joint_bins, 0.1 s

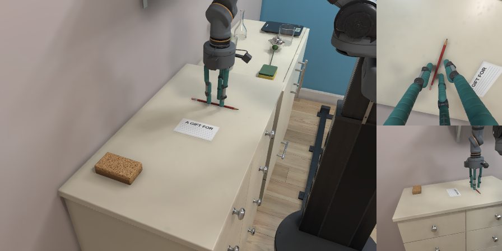R joints 78 19 50 107 -7 27 -73, 49 -514 26, 0 1 -100, 50 86 0, 37. Torso joints 848. Camera 968 -216 622, -74 -32 -59, -40 91 0

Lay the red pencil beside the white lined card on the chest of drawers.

128 130 116 141 132 127 122 154 128
